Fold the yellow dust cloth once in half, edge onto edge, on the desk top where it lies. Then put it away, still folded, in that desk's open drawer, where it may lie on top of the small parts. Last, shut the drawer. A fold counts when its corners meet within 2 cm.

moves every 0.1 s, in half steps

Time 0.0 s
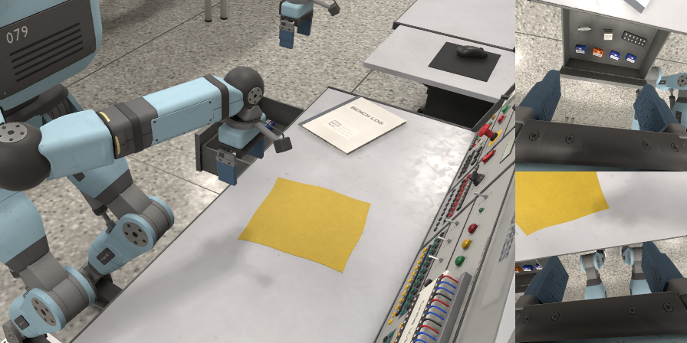C538 R496673470500600500450500414094e414627414 L530665607500600500450500414094e468638684

hold
R489500489 L504504484500506500500
R469500472 L513510459500516500494e528528466
R449500452 L523516429500526500500e547540442
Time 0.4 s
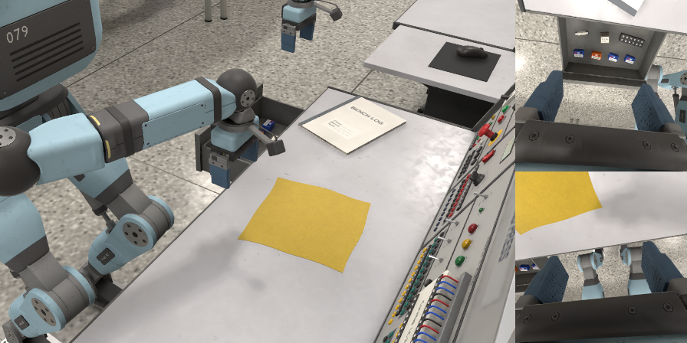C538 R492673466500600500450500413094e411627410 L532666601500600500443500418088e471642680

R432500435 L530522405500536500496e560542424
R423500427 L536526391500540500500e565528415
R418500423 L537526390500542500496e563522410
R417500422 L536528388499542499500
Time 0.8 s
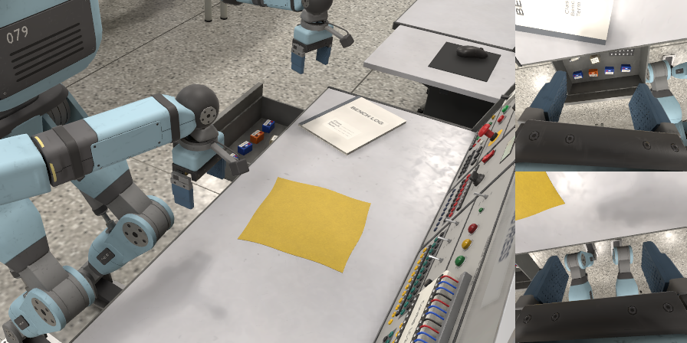C538 R477673452500600500450500413094e395627396 L539671581499600500423499436080e485649662

R417502422 L536530386499542499496
R417502422 L537528387500544500500
R416500423 L537528387500544500496
R416500423 L536528388499542499500
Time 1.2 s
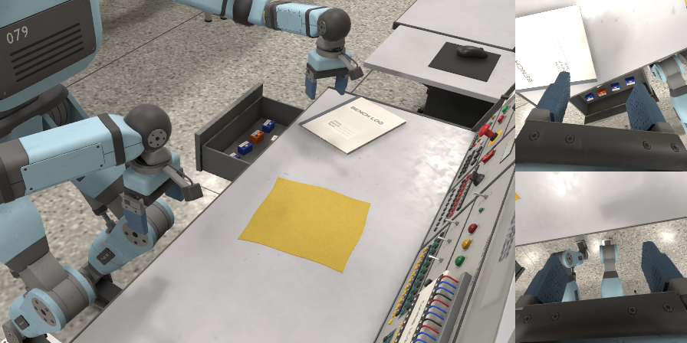C538 R457673433501600500450500414094e373626384 L548678553499600500405499469072e495655638

R417500422 L536530388499542499495
R421500426 L536530388499542499500
R427500432 L537530387499544499496
R439500445 L537530387499544499500
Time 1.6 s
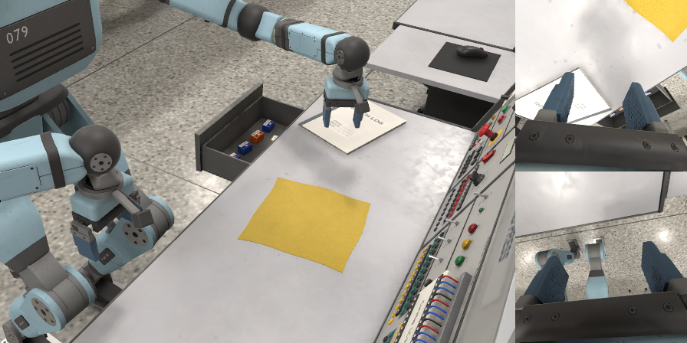C538 R442673419500600500450500414094e350625377 L555683531499600500400499497063e501655613

R458500460 L537530387499542499496
R477500477 L536532391499542499500
L534536398499544499500
L530542414499534499500
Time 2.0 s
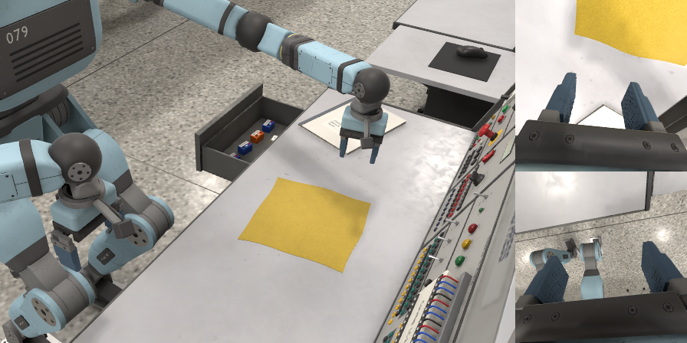C538 R436673413500600500450500414094e343624376 L564691505499600500406499533059e502650586

L523544435499520499500
R500500500 L514546458499510499500
L509548472
L507536484
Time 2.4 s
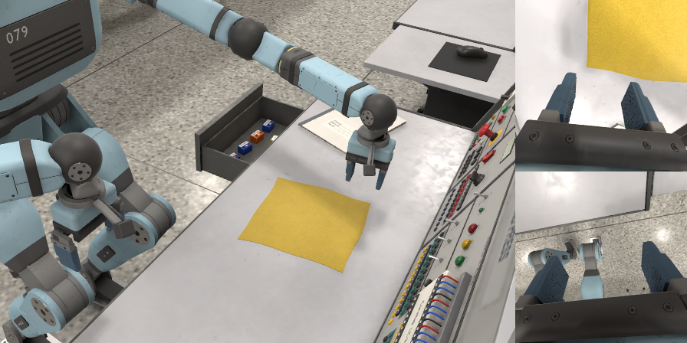C538 R436673413500600500450500414094e343624376 L567699496499600500408499539059e498647569

L503518494
hold
hold
hold
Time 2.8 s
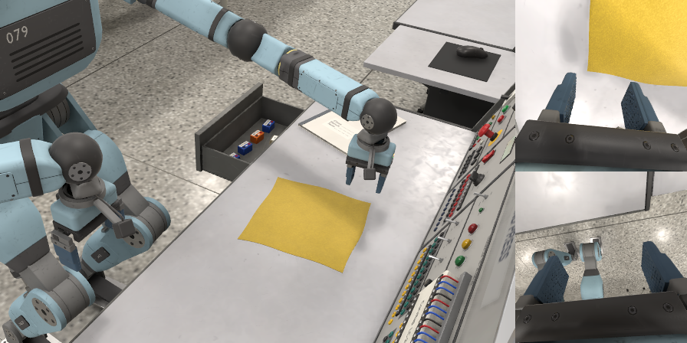C538 R436673413500600500450500414094e343624376 L567701495500600500408500539059e498648567

R500506500 L500506500
R500520500e500512500 L500518500e501514501
R500532500e500528500 L500532500e503530503
R500534500e500536500 L500536500e501536501
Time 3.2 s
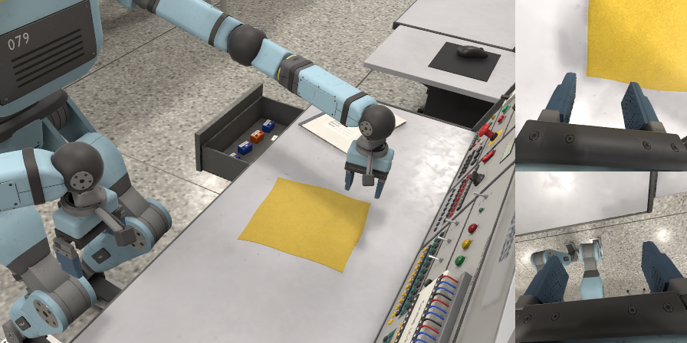C538 R436678413500600500450500414094e343628376 L567706496500600500408500539059e498651567

R500524500e500526500 L501526499e500528500
R500512500 L500510500
R500502500
hold
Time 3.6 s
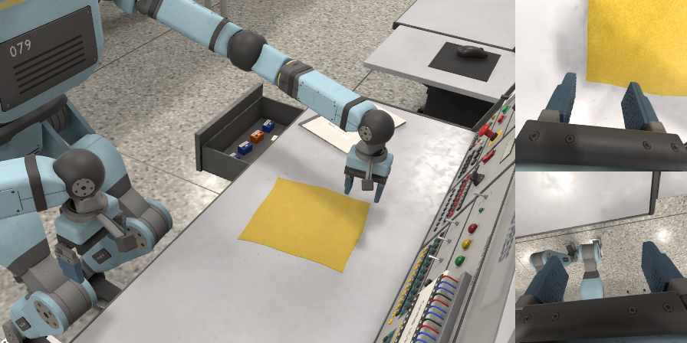C538 R436680413500600500450500414094e343631376 L567708495500600500408500539059e498654567

hold
hold
L500506500
L503524503
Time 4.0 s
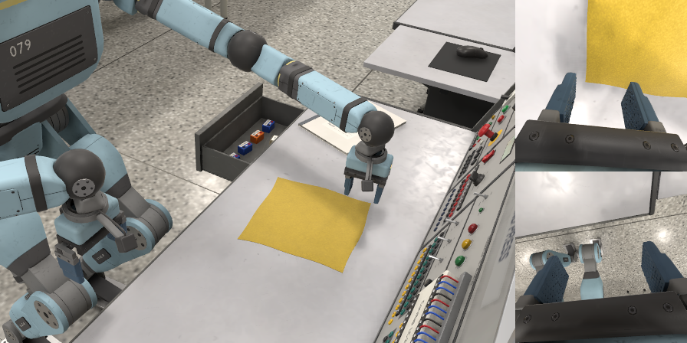C538 R436680413500600500450500414094e343631376 L567710496500600500408500539059e498655567

L506542506501500499500
L504544504
L501534501
L500520500
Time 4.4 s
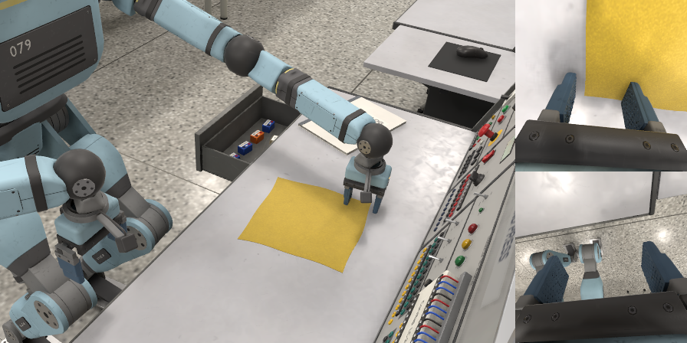C538 R436680413500600500450500414094e343631376 L568717496500600500408500539059e496656564

L500512500
hold
L501510501
hold
hold
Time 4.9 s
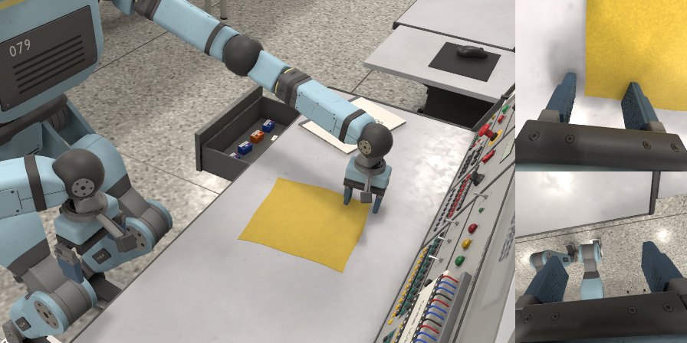C538 R435680413500600500450500414094e343631376 L568717496500600500408500539059e496656563

L500510500499500499489
L499508501
L496508504500498500484
L493508504
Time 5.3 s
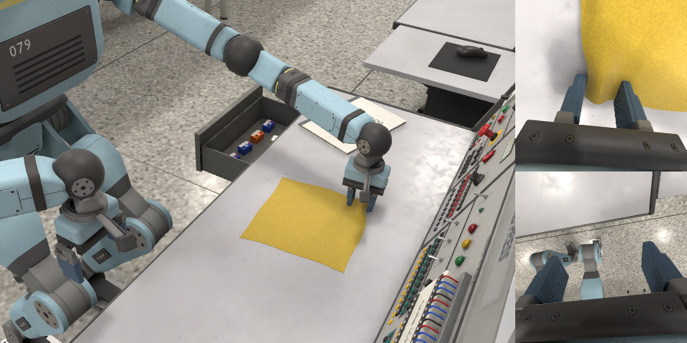C538 R436680413500600500450500414094e343631376 L567717496499600500408499538039e496657564

L491508506501500499490
R500500500 L491510506
L491510506499500499490
L489508506
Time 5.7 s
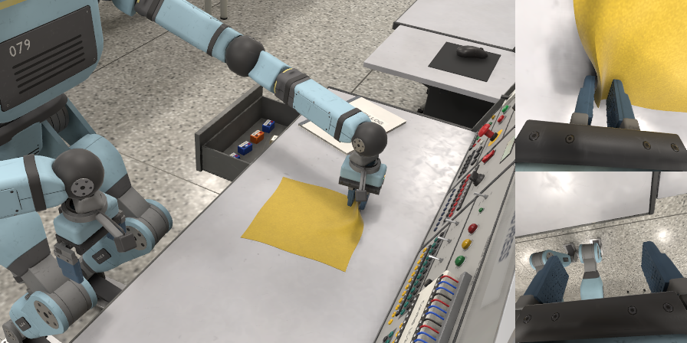C538 R435680413500600500450500414094e343631376 L565717497500600500408500539019e497659569

L489508506500500500491
L489510506
L490508507500500500495
L490508507501500501495
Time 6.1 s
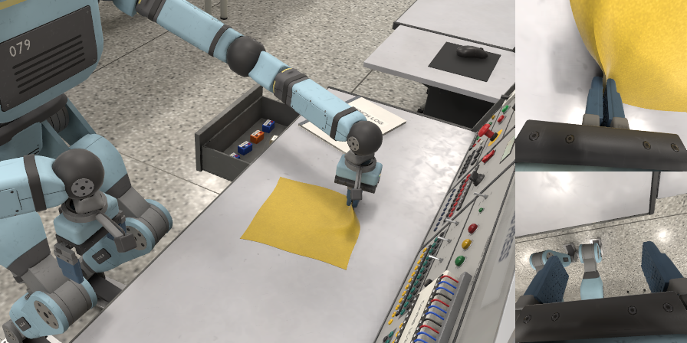C538 R435680413500600500450500414094e343631376 L563717498501600500408501539003e497661573

L490508504
L490508504
L493508504500500500500
hold
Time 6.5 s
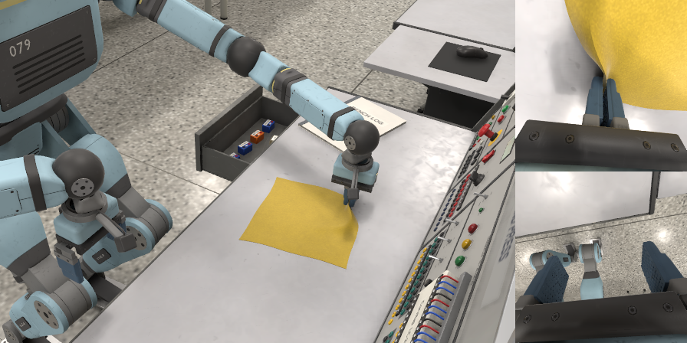C538 R435680413500600500450500414094e343631376 L562717499500600500408500539003e497663575

hold
L499506501
L496486504
L491462506
L484444507
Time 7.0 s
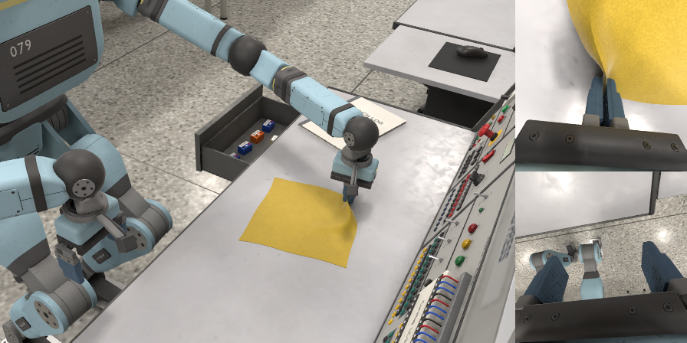C538 R436680413500600500450500414094e343631376 L561715499500600500408500539003e498662578

L477440508
L470444513
L465448518
L457456520
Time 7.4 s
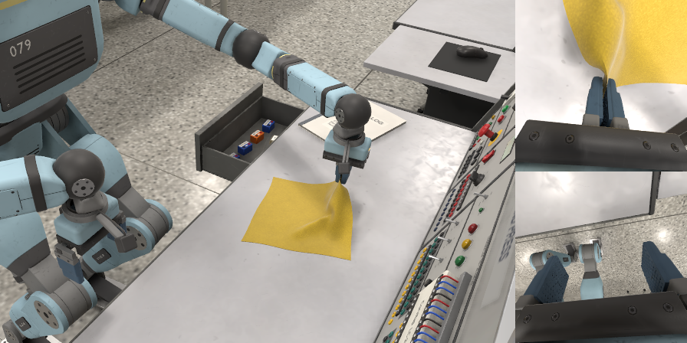C538 R436680413500600500450500414094e343631376 L554701502501600500408500539003e500662587

L450464521
L446478522
L446492525
L448508524e496516544
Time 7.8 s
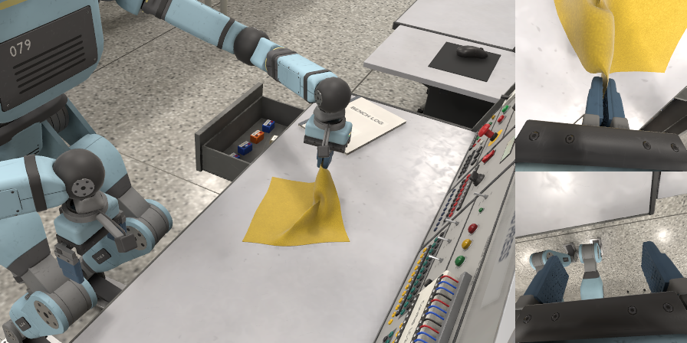C538 R436680413500600500450500414094e343631376 L543695507501600500408501539003e500665596

L449522522
L452534520
L457544517500500503500
L467550515
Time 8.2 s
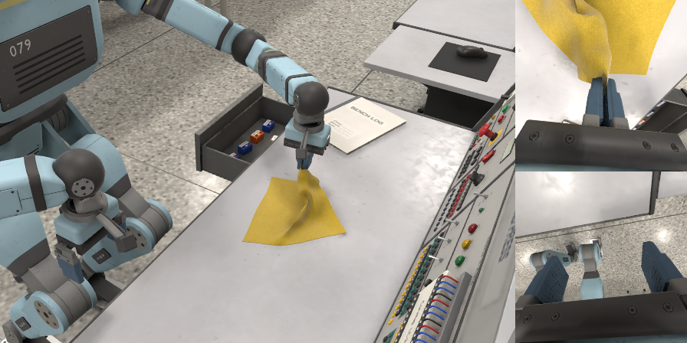C538 R436680413500600500450500414094e343631376 L532702511500600500408500539003e498670604

L474552511
L482552507
L489548506
L494530503
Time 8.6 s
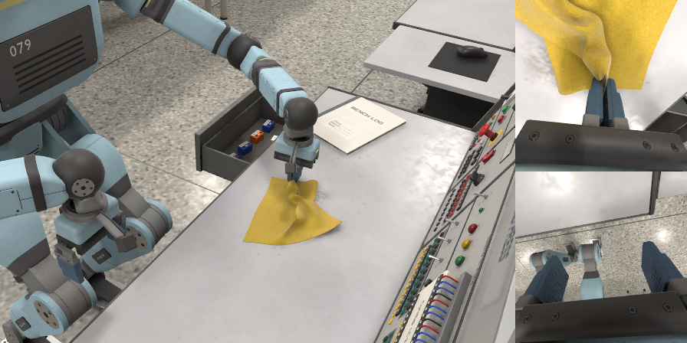C538 R436680413500600500450500414094e343631376 L528712513500600500408499539003e495675607

hold
L500500500
hold
L500500500500500500522
L500498500
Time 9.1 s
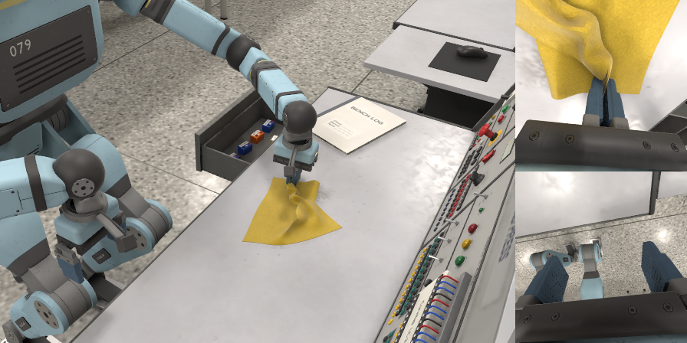C538 R436680413500600500450500414094e343631376 L528714513499600500408499539003e495676607

L500496500500500500532
L500494500
L501488499
L503464497
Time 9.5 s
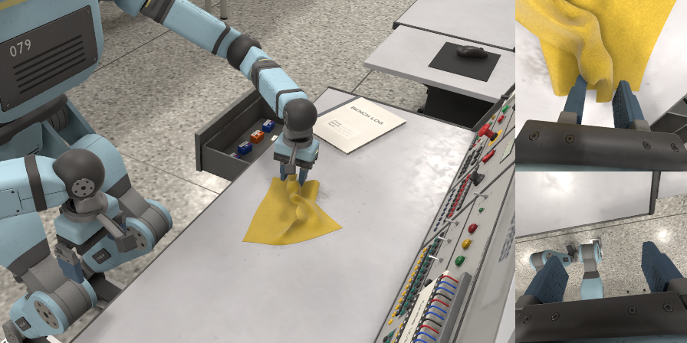C538 R436680413500600500450500414094e343631376 L528712513499600500408499539035e495675607

L506446492500498500511
L521452462500494500500
L537472429500488500512
L547492411500486500500
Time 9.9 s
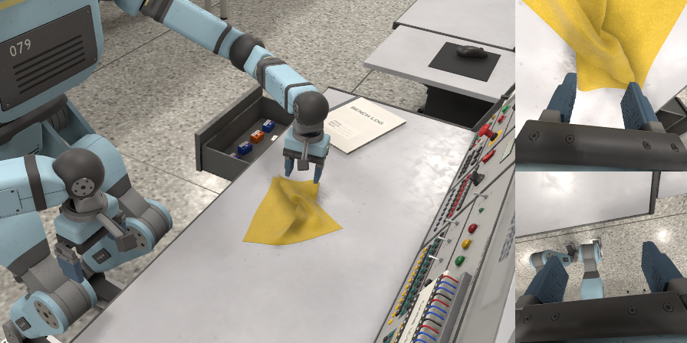C538 R436680413500600500450500414094e343631376 L534703503499600500406499533058e497671598

L553504406500484500512
L551508404499484499500
L550510408499484499500
L540516427
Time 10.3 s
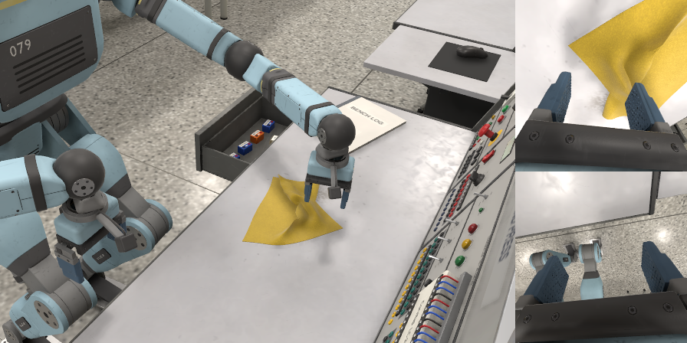C538 R436680413500600500450500414094e343631376 L545705483499600500402499522070e496664572

L527520448500496497500
L516514473
hold
hold
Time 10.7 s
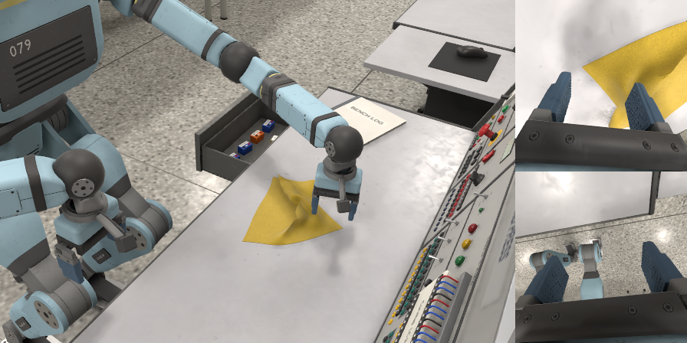C538 R436680413500600500450500414094e343631376 L548707478500600500402500521070e493660562

hold
hold
L500500500
L500512500500504500500
L499530499500510500500
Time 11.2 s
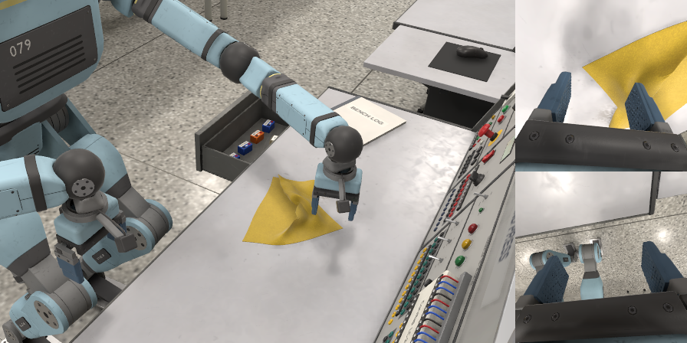C538 R436680413500600500450500414094e343631376 L548708478500600500402500522070e493661562

L499534499500510500500
L499526499500506500500
L500518500
L500512500
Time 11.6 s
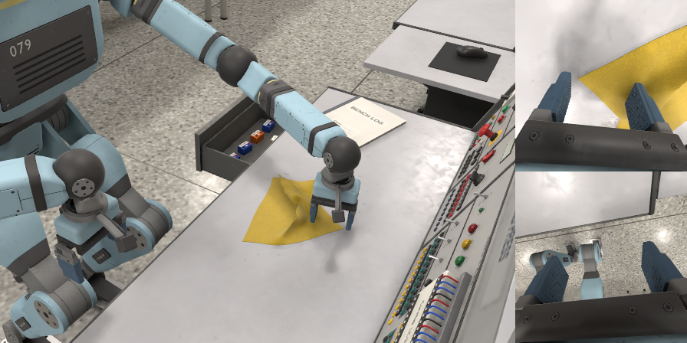C538 R436680413500600500450500414094e343631376 L548714478500600500404500527070e492662561

L499508499
L499508499
L500506500
hold
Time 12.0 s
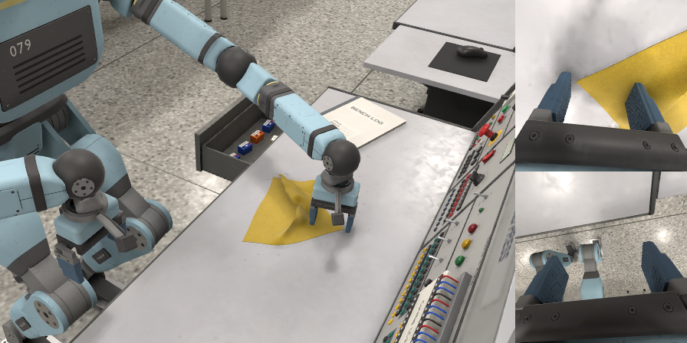C538 R436680413500600500450500414094e343631376 L548716478500600500404500527070e491663560

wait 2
L500502500
L500504500
L500504500
L500504500
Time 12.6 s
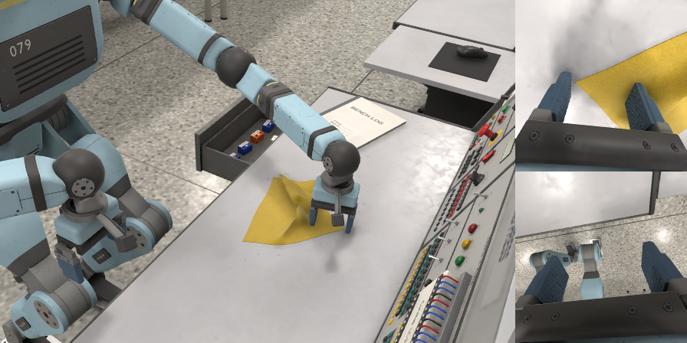C538 R436680413500600500450500414094e343631376 L548717478500600500404500527070e491663560

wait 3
L500502500
L500504500
L500506500
L500508500
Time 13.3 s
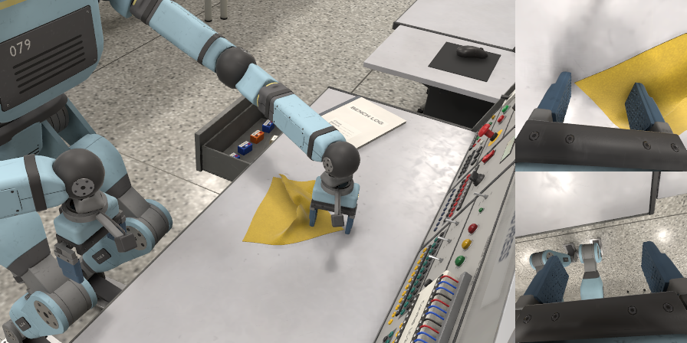C538 R435680413500600500450500414094e343631376 L548717478500600500404500527070e491663560

hold
hold
L499508501500500500490
L496508501
L494508503501500499481
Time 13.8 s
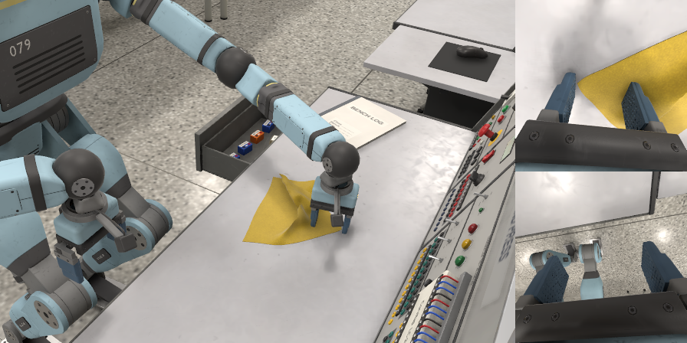C538 R435680413500600500450500414094e343631376 L547717478499600500404499527051e491663560

L492508503
L490508504499500499490
L490508504
L490508504500500500490
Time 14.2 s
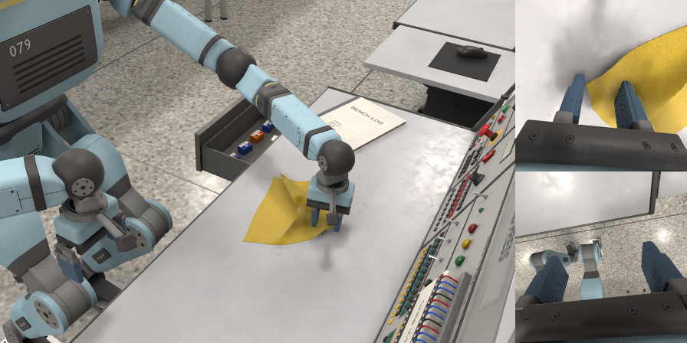C538 R435680413500600500450500414094e343631376 L545717478499600499404500527031e491665563

L490510504
L490510504501500499490
L487508504
L489510506500500500490
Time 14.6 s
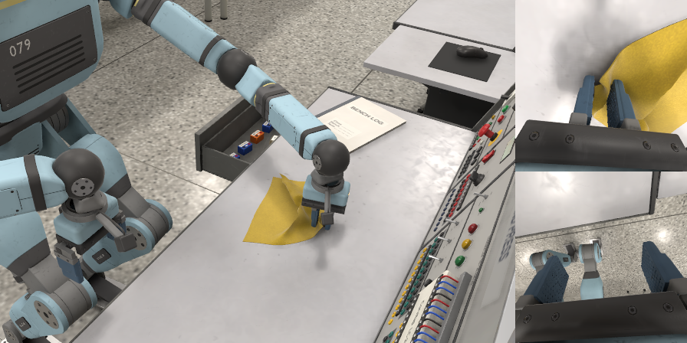C538 R435680413500600500450500414094e343631376 L542717479500600500404500527011e491667565

L490510504
L490510504500500500495
L489510506501498501495
L490508504
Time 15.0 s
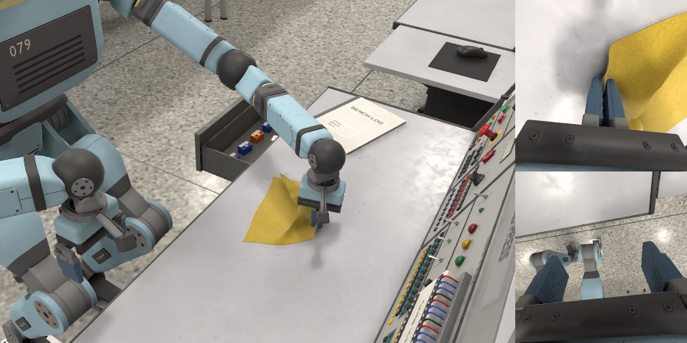C538 R435680413500600500450500414094e343631376 L540717480500600500404500527003e492668567

L492508503500500500500
L494508503
hold
hold
hold
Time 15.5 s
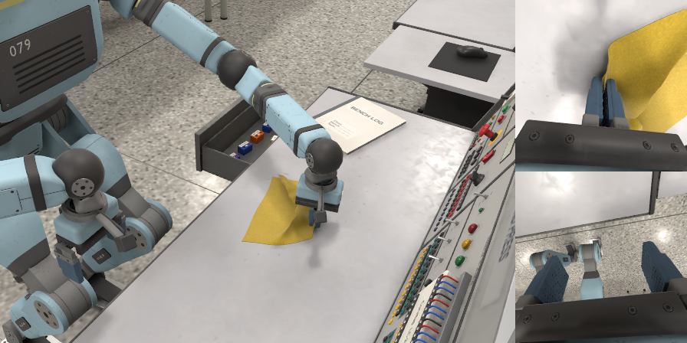C538 R435680413500600500450500414094e343631376 L539717480500600500404500527003e492669568

L496488501501492501500
L493466501500484500500
L489448500500482500500
L483444500500480500500
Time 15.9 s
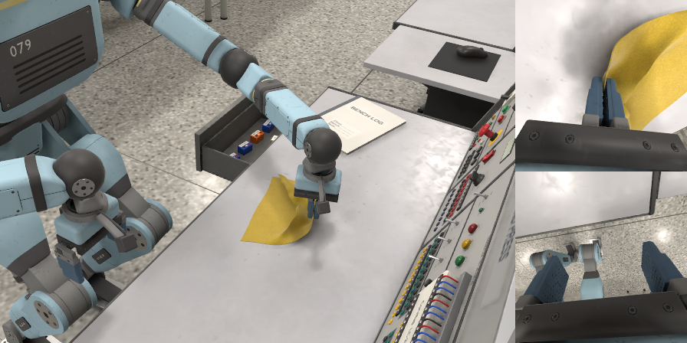C538 R436680413500600500450500414094e343631376 L537709480500600500401500516003e493668570

L477446494500478500500
L472452491500478500500
L463458488500476500500
L458466488501476501500
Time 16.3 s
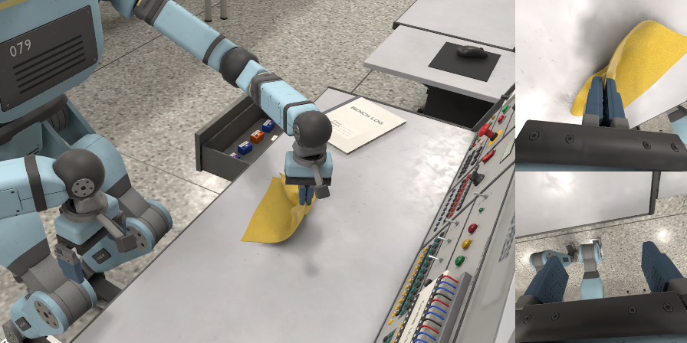C538 R436680413500600500450500414094e343631376 L530699478500600500400500498003e493668570

L453478484501476501500
L453492481500474500500
L455506483500474500500
L456518484500476500500
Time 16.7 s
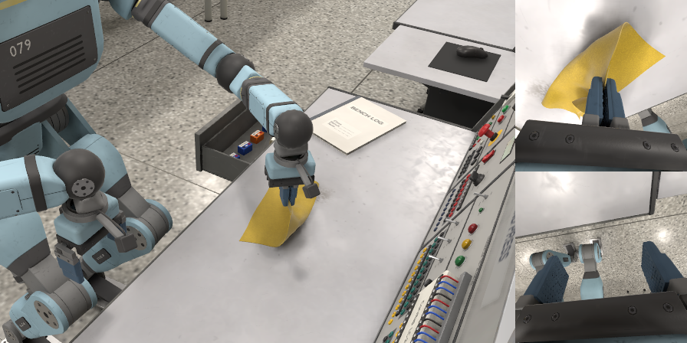C538 R436680413500600500450500414094e343631376 L520698475500600500402500479003e490671568

L458532483501476501500
L465540484501478501500
L472546486500478500500
L477548489500480500500
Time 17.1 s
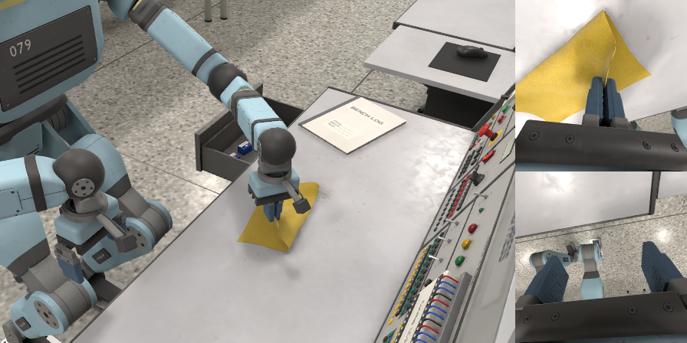C538 R436680413500600500450500414094e343631376 L513706471500600500407500464003e485677566

L484550490500482500500
L489546491500482500500e487514496
L492528494
hold
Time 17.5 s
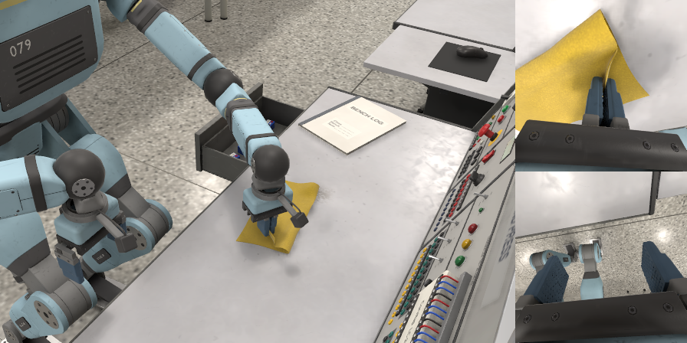C538 R436680413500600500450500414094e343631376 L511715470499600501411500454003e483681565

L500500500
hold
L500500500
L494494500500506500500
L486488500500512500500
